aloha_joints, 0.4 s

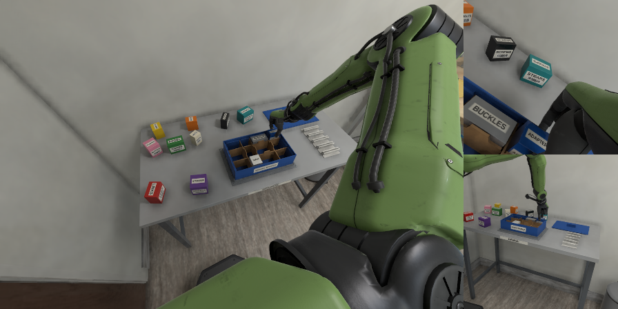R joints -57 130 92 -6 136, 539 -443 90, -1 1 -100, 99 -12 -1, 18, tips 14 24 124, 15 69 126, 7 44 67, -10 42 59. Torso joints 700. Base. Head -25 52. Camera 118 -32 628, 56 -26 -79, -42 -91 0
[-0.994, 2.267, 1.598, -0.111, 2.366, 0.18, 0.014, 0.024, 0.124, 0.015, 0.069, 0.126, 0.007, 0.044, 0.067, -0.010, 0.042, 0.059, 0.700, 0.000, 0.000, 0.000, -0.438, 0.909]

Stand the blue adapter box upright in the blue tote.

[-0.994, 2.267, 1.598, -0.110, 2.366, 0.21, 0.015, 0.021, 0.124, 0.015, 0.071, 0.126, 0.006, 0.044, 0.067, -0.010, 0.042, 0.059, 0.700, 0.000, 0.000, 0.000, -0.437, 0.909]
